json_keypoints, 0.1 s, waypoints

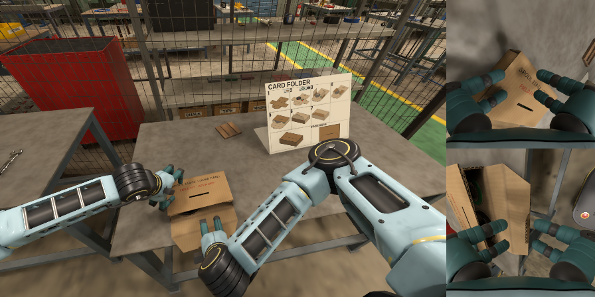R 320 -20 29, 54 4 -84, -84 -6 -55, 33, tips 19 -25 109, 19 25 110, -19 25 110, -19 -25 109. L 500 88 60, 45 -24 -86, 68 -53 51, 41, tips 19 29 113, 19 -29 113, -19 -28 113, -19 29 113. Base. Camera 131 -15 585, 70 -13 -70, -18 -98 0
{"right": {"points": [254.9, -24.9, 129.6, 342.5, -18.8, 43.6, 297.8, -21.8, 14.5], "thumb": [18.6, -24.5, 109.3], "index": [18.6, 25.1, 109.5], "middle": [-18.6, 25.2, 109.7], "ring": [-18.6, -25.0, 109.2]}, "left": {"points": [445.7, 117.2, 162.6, 520.8, 71.6, 75.4, 479.5, 104.2, 44.2], "thumb": [18.6, 28.8, 113.0], "index": [18.6, -28.6, 112.8], "middle": [-18.6, -28.4, 112.8], "ring": [-18.6, 28.6, 112.8]}, "base": [0.0, 0.0, 0.000]}

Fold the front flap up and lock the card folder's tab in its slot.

{"right": {"points": [258.2, -23.7, 106.6, 345.5, -17.6, 20.2, 300.8, -21.2, -8.7], "thumb": [18.6, -23.8, 109.6], "index": [18.6, 25.3, 109.4], "middle": [-18.6, 25.6, 109.8], "ring": [-18.6, -25.4, 109.3]}, "left": {"points": [446.4, 118.2, 153.9, 521.7, 72.5, 66.9, 480.9, 105.7, 35.7], "thumb": [18.6, 28.9, 113.0], "index": [18.6, -28.4, 113.1], "middle": [-18.6, -49.8, 117.8], "ring": [-18.6, 29.0, 112.7]}, "base": [-0.1, 0.1, -0.001]}
